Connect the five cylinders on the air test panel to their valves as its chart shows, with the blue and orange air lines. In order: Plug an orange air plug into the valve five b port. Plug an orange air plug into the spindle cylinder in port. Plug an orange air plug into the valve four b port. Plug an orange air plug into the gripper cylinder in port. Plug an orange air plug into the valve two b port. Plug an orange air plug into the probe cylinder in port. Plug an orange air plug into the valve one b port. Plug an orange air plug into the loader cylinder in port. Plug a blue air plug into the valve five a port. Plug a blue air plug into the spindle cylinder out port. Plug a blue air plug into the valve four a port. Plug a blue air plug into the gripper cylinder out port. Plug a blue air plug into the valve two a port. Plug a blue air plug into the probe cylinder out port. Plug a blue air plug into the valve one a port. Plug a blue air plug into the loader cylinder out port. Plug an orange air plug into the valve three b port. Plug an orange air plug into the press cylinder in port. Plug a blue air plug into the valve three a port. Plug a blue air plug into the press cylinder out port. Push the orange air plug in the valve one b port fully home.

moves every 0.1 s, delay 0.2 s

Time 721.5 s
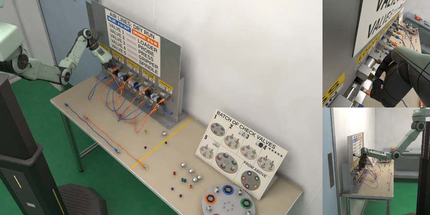C544 R416822677509597521577507437000t520542629i524569631m508554575r487552567e360780601

Rt500498500i500501500
Rt500496500i499504500
R500500500i499505500
Rt500498500
Rt501500500i500501500m500499506r500498505
R497497497m500497509r500497508
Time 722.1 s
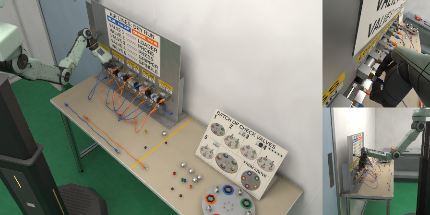C544 R416822677509597521577507437007t520538628i524574631m508554575r487552567e360780601

R492491491m500499510r500497508
R489486487500498500500t501500500m500500507r500499506
R488484485500494500500m500500505r500499504
R488488481501489500500r500500503
R489494477501485500500
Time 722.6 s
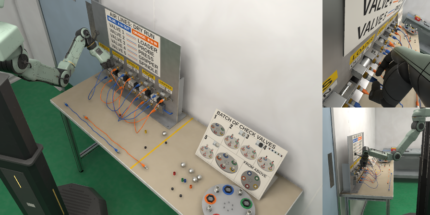C544 R412818673508597521579507439006t521538628i524574631m508553587r487549577e357785596

R489499474501482500500t500496500i499503499m499500501r500500501
R490503473501481500500t500495500i499505499
R491505472501482500500
R491506473501482500500
R492506474501482500500
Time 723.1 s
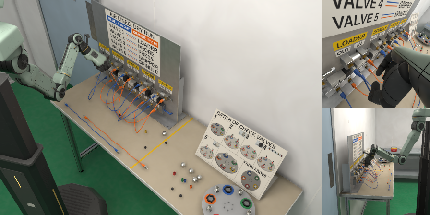C544 R406816660501597525594508466011t522535628i523578630m508552589r487548579e352798576

R492506474501482500500
R492507474501482500500
R492508474501482500500
R492509475501482501500
R492511476501482501500
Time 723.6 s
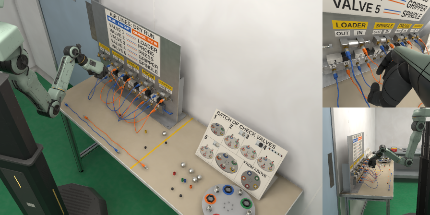C544 R401819646492596526600508501013t522534628i523579630m507552589r487548579e347805554

R492512477501482501500
R492513477501482501500
R493514478501482501500
R493516479501482501500
R494517480501482501500
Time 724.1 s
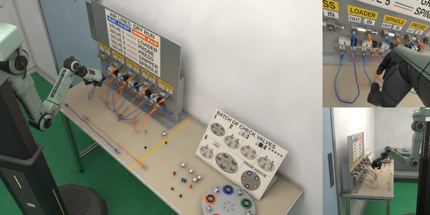C544 R396826632482596523593509536013t522534628i523579630m507552589r487548579e341807536

R494518481501482501500
R494519482501482501500
R494519483501482501500
R494519483501482501500
R494519483500482501500
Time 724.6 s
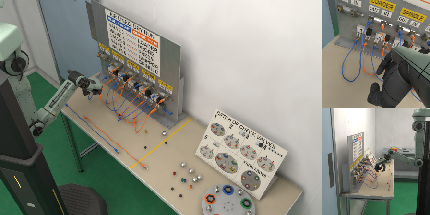C544 R393834623474595517577509563013t522534628i523579630m507552589r487548579e334807528

R494520482500482501500
R494521482500482501500
R493522482500482501500
R493522482500482501500
R493523483500484501500
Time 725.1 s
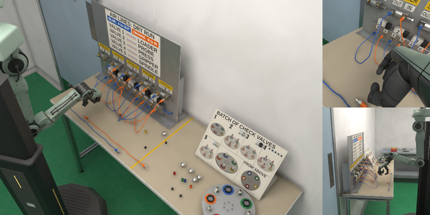C544 R388846611467594507547510588013t522534628i523579630m507552589r487548579e330807527

R494524485500487501500
R496523489499491501500
R498520494499496501500
R500514498
R500506500
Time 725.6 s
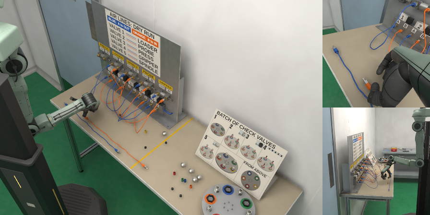C544 R385859603465594499524510597013t522534628i523579630m507552589r487548579e330807528

hold
R500500500
hold
R497503501
R492510502
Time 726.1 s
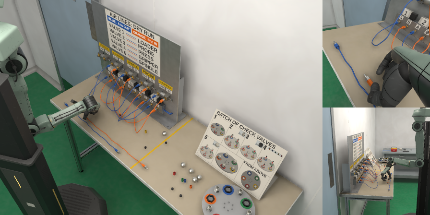C544 R385862603465594499524511597013t522534628i523579630m507552589r487548579e330807528

R490514502
R494513501
R499511500
R501508500
R500505500
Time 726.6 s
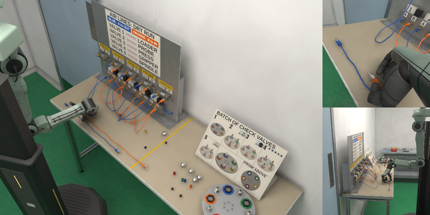C544 R382868604465593498524511596013t522534628i523579630m507552589r487548579e328806527

R500502500
R500501500
hold
Rt500503500i500497500
Rt500505500i500496500
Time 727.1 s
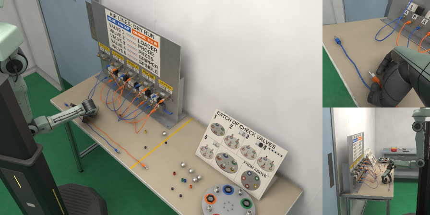C544 R382869604465594499524510597013t522534628i523579630m507552589r487548579e328806527

Ri500496500
Ri500496500
Ri500496500
Rt500501500i500495500
Rt500502500i500495500
Rt501500499i501498499
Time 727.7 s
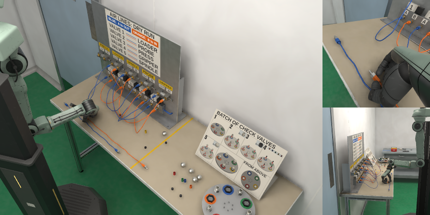C544 R382869604465594499524511596005t522539629i524574630m507552589r487548579e328806527

Rt502508496i502492496m500500497r500500497
Rt502514492i503487492m501500496r500500496
R500498500t502515493i503486492
R500495500t502516492i503485492m500500496r500500497
R500492499m500500496r500500497
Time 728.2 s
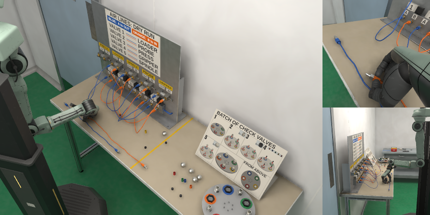C544 R382869604465594499524511596000t523542627i525569629m508552586r487548576e328806527

R502489497t502517492i502485492m500500496r500500497
R503487497m500500496r500501497
R503486498t502517491m500500496r500501497
R502490498
Rm500501497r500501497
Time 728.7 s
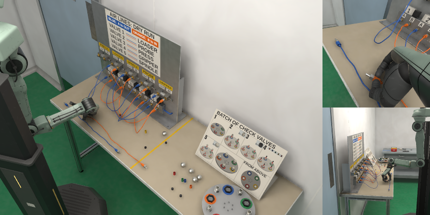C544 R383864603465594499524510596000t522542628i525568629m508552580r487549572e328806527

hold
hold
R501491504m500501499r500502499
R503480508501500500500
R504472510501503500500
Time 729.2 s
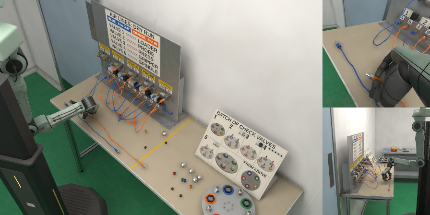C544 R384862602465593499524511596000t522542628i525568629m508553577r487550568e329807527

R504468510501507500500
R505463511501513499500
R505459513501517499500
R505457513501518499500
R505457513501518499500
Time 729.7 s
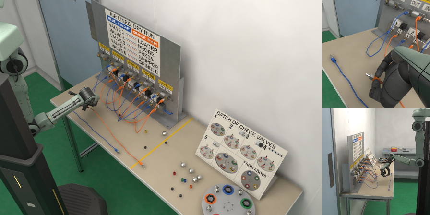C544 R386844609466594505538508592000t522542628i525568629m508554576r487552568e330807527

R505458513501518499500
R505460513501518499500
R507462512501518499500
R509463511501518499500
R517467511501518499500
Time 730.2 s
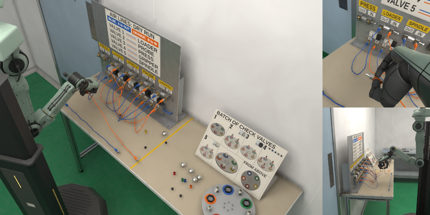C544 R389821616473594518568506573000t522542628i525568630m508554576r487552568e334807529

R525474510500518499500
R533485508500518499500
R538495505500518499500
R540503501500518498500
R540508499500518498500
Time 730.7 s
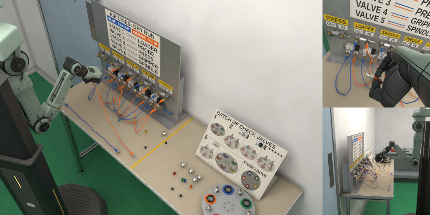C544 R403807622482595527589504545000t522542628i525568630m508554576r487552568e344807539

R540510499499518498500
R541511499499518498500
R541511499499519497500
R540513499499519497500
R539516500499518498500
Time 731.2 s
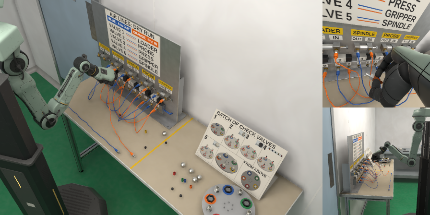C544 R424811622493595531599502515000t522542628i525568630m508554576r487552568e349806545

R537521501499518498500
R530529502499519498500
R522537504499519498500
R513542506499519497500
R505544507499518497500
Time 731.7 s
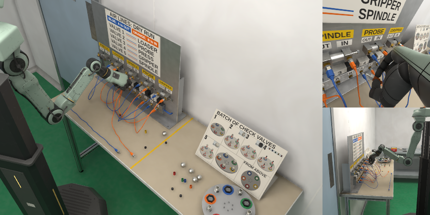C544 R446823622508595529597500476000t522542628i525568630m508554576r487552568e357804552

R498544511498518498500t502518491i503483491
R495542516498518499500
R495534520499516499500
R497526519499513500500t502519489i502482489
R500519514499508500500
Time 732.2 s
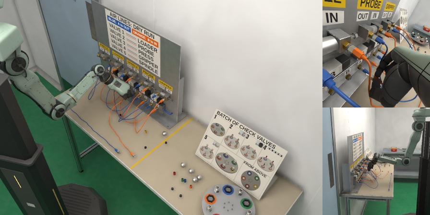C544 R448846629520596522583495444000t523543629i526568631m508554576r487552568e359802562

R503514508500504500500
R503508503
hold
hold
R500500500
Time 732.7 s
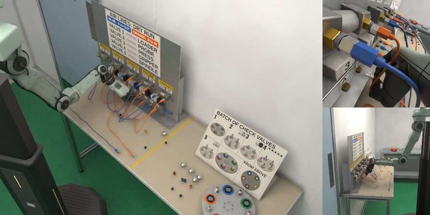C544 R448854634523596519576495435000t523543629i527568631m508554576r487552568e362799568

hold
R500500500500501500500
R501500501500503501500
R503500504499506501500
R504501505498508501500
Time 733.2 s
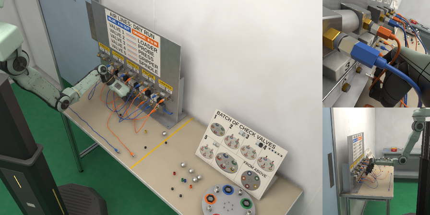C544 R449854634522596518575495434000t523543629i527568631m508554576r487552568e362798569

R504501505498507501500
R503500505
R503499504500501500500
R503498503501500499500
R503498503502500498500
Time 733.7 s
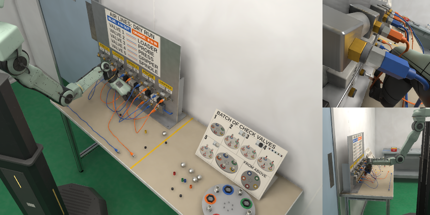C544 R451854637523596515569495427000t523543629i527568631m508554576r487552568e366795576

hold
R502498502
hold
R500500500
R500499500499500501500
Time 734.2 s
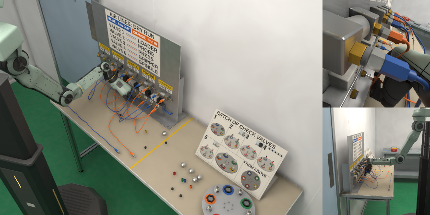C544 R451854637525595516568495427000t522543629i527568631m508554576r487552568e366795575

R500499500
hold
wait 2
R500499501
R501497502501501499500
R502496503503501497500
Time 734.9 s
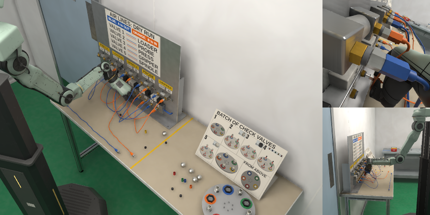C544 R451854637524596516569495427000t522543629i527568631m508554576r487552568e366795575

R503495504504500497500
R503494505503500497500t504519489i502481488
R504495507502500498500
R504496508502500499500
R505496506501500499500
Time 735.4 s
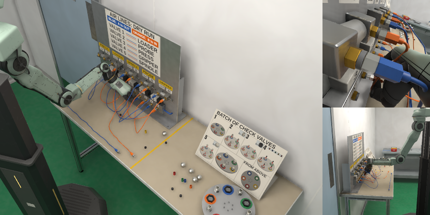C544 R452853638529594520568495427000t520543629i525568632m508554576r487552568e365795575

R506496507
R506495508
R507496509
R508496510
R508496510
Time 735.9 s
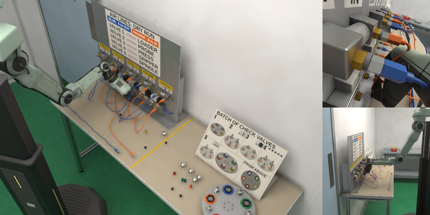C544 R453853639529593521568495427000t519544628i524568632m508554576r487552568e366795576

R508496510
R501501501
hold
hold
hold
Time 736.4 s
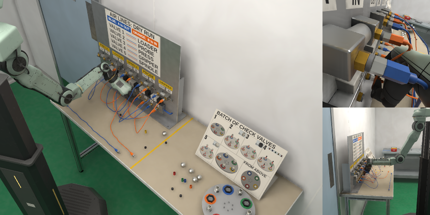C544 R453853640530593522568495427000t519544628i524568632m508554576r487552568e366795575

hold
hold
R500500501
R499500500
hold
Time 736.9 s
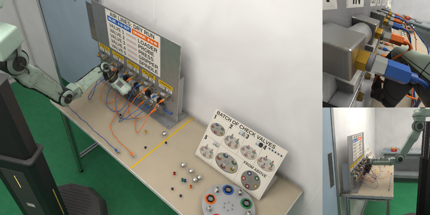C544 R453853640530593522568495427000t520544628i524568632m508554576r487552568e366795575

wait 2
Rt505519490
Rt504514493i503486491m500499503r500499502
Rt503503498i501497496m500500507r500497507
Rt502496500i499505498m500497510r500498508
Rt502495501i499506499m500498507r500499507
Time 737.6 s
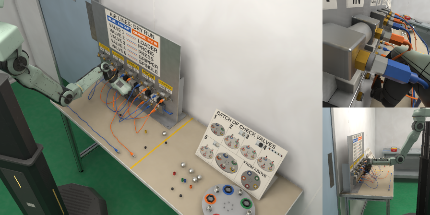C544 R453853640530593521568495427000t520544628i524568632m508553577r487551569e366795575

Rt501494501i499506500m500500503r500499506
Rt501497501i500503500m500500503
Rt500499500m500500503
R499499499i500499500m500500503
R494496493499499500500m500501502
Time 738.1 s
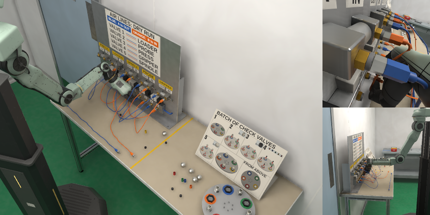C544 R453853640530593521568495427006t522538629i524575631m508552587r487548579e366795575

R489492487499498500500
R487487480
R488482475500501501500
R496472474499504502500
R503463476498506502500t500498500i500502500
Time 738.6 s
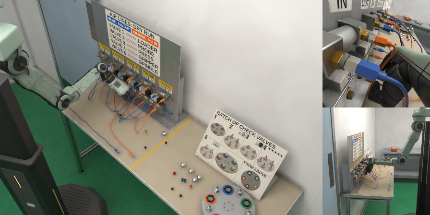C544 R448849633529593521569495428006t522538629i524574631m508552589r487548580e360800566

R503457483498506502500t500496500i499505500
R500453489499506502500t500496500
R497452488499506502500
R496457483498507502500i500502500
R500474470498507502500
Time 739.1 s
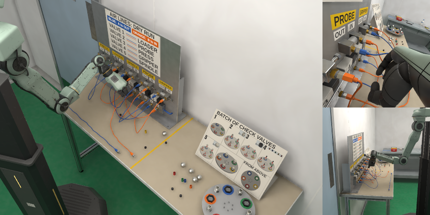C544 R448827622528595517562496422012t522535629i523578631m508552590r487548580e362799567

R504493458499507503500i500500499
R506508453499509503500i500499500
R506515453499512502500
R505520455499513502500
R504521456499513502500
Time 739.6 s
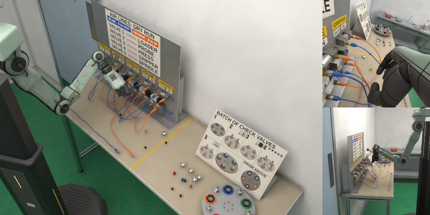C544 R448820602525596512550498413013t522534629i523579630m508552590r487548580e363801560

R504521456499513502500
R505522456499513502500
R505522456499513502500
R505523457499513502500
R505523457499514502500
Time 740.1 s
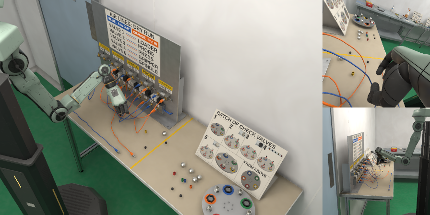C544 R451832577524597505527499404013t522534629i523579631m508552590r487548580e361804551

R504522458499515502500
R504522458500517502500
R504522460500518501500
R504520462500517501500
R504519465500517502500
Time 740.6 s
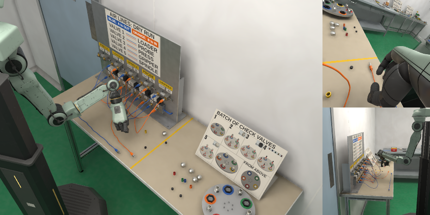C544 R454845553520598499498500400013t522534629i523579631m508552590r487548580e363804546

R504519468500517502500
R503519470500517501500
R503518477500515501500
R502517486500512501500
R501515493500509500500
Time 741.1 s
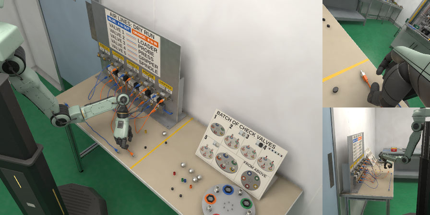C544 R456856535516598494466500406013t522534629i523579631m508552590r487548580e371802544

R500513498500506500500
R500508500500503500500
R500502500500501500500
hold
hold
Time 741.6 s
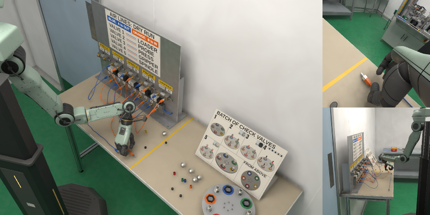C544 R456863532515599492454500411013t522534629i523579631m508552590r487548580e375801544

R506506497500499500500
R512513494500498499500
R509514496
R503512499
R500509500
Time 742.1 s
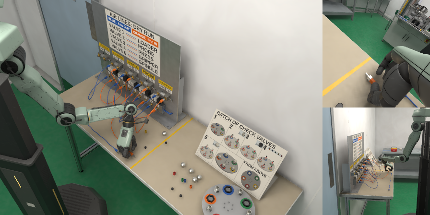C544 R459867531515599492456500410013t522534629i523579631m508552590r487548580e378800544

R499506500
R499503500
R500502500
hold
hold
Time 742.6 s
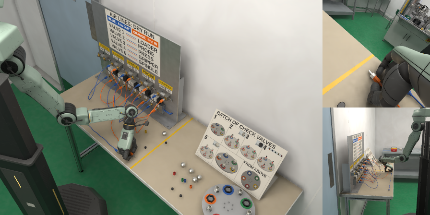C544 R459870530516598492456500410012t522534629i523579631m508552590r487548580e378799544

Rt500501500i500498500
Rt500504500i500495500
hold
Rt500504500i500495500
Ri500495500
Ri500495500
Rt500499500i500498500
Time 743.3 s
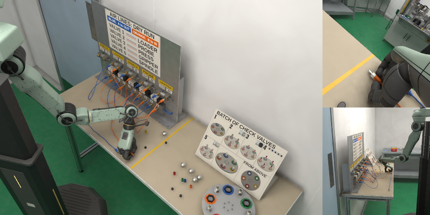C544 R459870530516598492456500410006t522538629i524574631m508552590r487548580e378799544

Rt501504498i501495497m500500498r500500499
Rt501511494i502489493m500499496r500500496
Rt502517491i503484490
Rt502513494i503488494m500500496r500500496
R500497500t502514494i503487494m500500496r500500497
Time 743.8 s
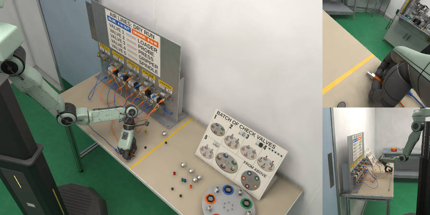C544 R459870530516598492456500410000t522541627i525568628m508552587r487548577e378799544

R499493501t502515494i503486494m500500496r500500497
R498490502t501512495i499489495m500500496r500500497
R498488503t501509496i494494497m500500496r500501497
R498487503t503508496i493496498m500500496r500501497
R498488502m500500497r500501497
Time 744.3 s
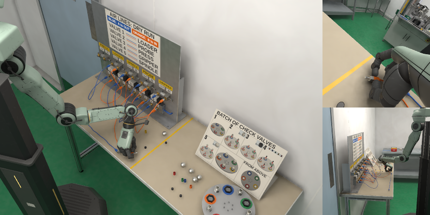C544 R459867531516598493456500410000t521541628i530566629m508552581r487549572e377800544

R498493501t503507497i501494497m500501498r500501497
hold
R500500500m500502499r500502499
Rt502509497i501492497
R500499500
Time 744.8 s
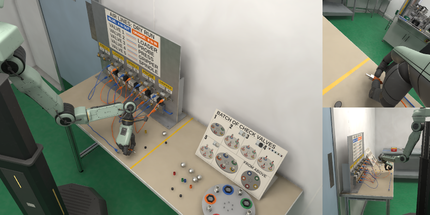C544 R458863532516598493456500410000t523541628i525567630m508553577r487550568e376800544

R500493500500497500500
R498486501500493500500
R495481505500490500500
R492480509500488500500t502510495i501491495
R488479514500485500500t502511494i502489493
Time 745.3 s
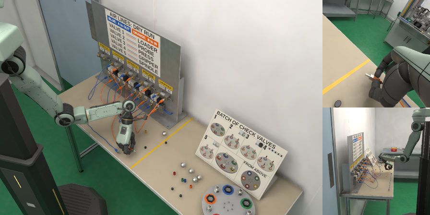C544 R458858533516599494463500407000t523542629i525567631m508554576r487552568e372802543

R486477517500483499500t502513493i502487492
R485477518500482499500t502515492i502486491
R485477518500482500500t502517491i502484490
R486477518500482500500t503519490i502482489
R486477519500482500500i499483488
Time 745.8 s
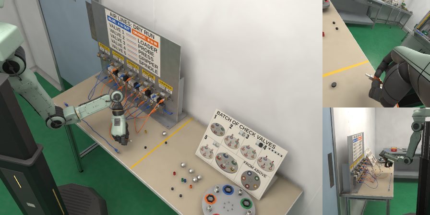C544 R451846541518598499492501400000t523542629i529567631m508554576r487552568e358805542

R485477519501482500500
R485477519501483500500
R485477519501483500500
R483478520501482500500
R481479522501482500500
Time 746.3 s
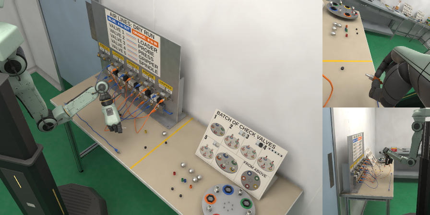C544 R442833552518598506526501403000t523542629i524567631m508554576r487552568e348807539

R479481524500482500500
R476485526500482500500
R474488528501482500500
R471492531502483500500
R468496533502483501500
